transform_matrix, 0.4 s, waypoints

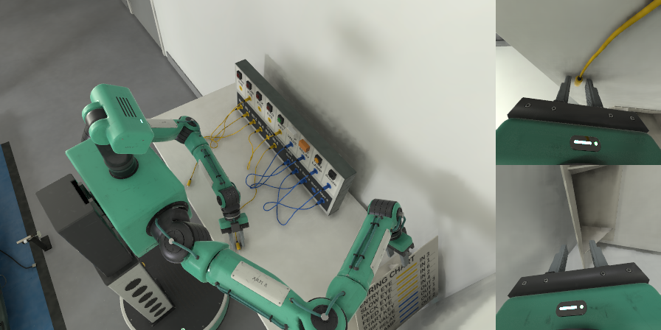R 570 -652 1093, 11 -51 -85, 11 86 -50, 44. L 279 -211 816, -27 -59 -77, 91 -41 -1, 29. Base. Camera -26 -627 2127, 37 43 -82, 77 -64 0
right matrix: -0.989 0.107 0.107 0.570 0.037 0.859 -0.510 -0.652 -0.147 -0.500 -0.853 1.093; gripper: 0.044
left matrix: 0.309 0.913 -0.267 0.279 0.700 -0.408 -0.586 -0.211 -0.644 -0.006 -0.765 0.816; gripper: 0.029
base: 0.000 0.000 0.000

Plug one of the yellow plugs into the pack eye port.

right matrix: -0.989 0.106 0.107 0.571 0.037 0.859 -0.510 -0.652 -0.146 -0.500 -0.853 1.092
left matrix: 0.309 0.913 -0.267 0.279 0.701 -0.408 -0.585 -0.211 -0.643 -0.007 -0.766 0.816; gripper: 0.023
